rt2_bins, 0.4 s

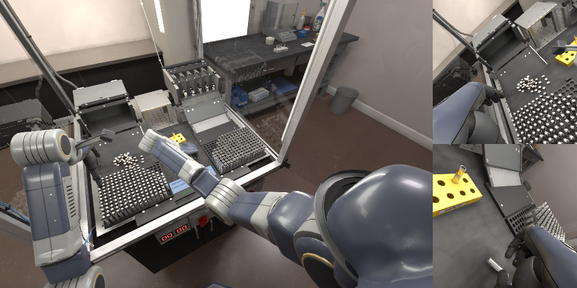R 594 -177 18, -16 -7 -98, 39 -92 0, 10, tips 17 29 107, 17 65 108, 6 43 74, -10 40 66, -22 39 60. L 582 114 190, 0 0 -100, -100 0 0, 96, tips 15 12 123, 21 -106 124, 4 -106 125, -13 -107 122, -28 -104 102. Camera 105 -39 658, 60 -33 -73, -48 -88 0

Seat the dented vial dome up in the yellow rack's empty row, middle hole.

0 129 128 134 128 128 199 228 128 128 128 128 128 128 128 128 128 128 128 128 128 128 128 128 128 128 128 128 128 0 128 128 128 128 128 128 128 128 128 128 128 128 128 128 128
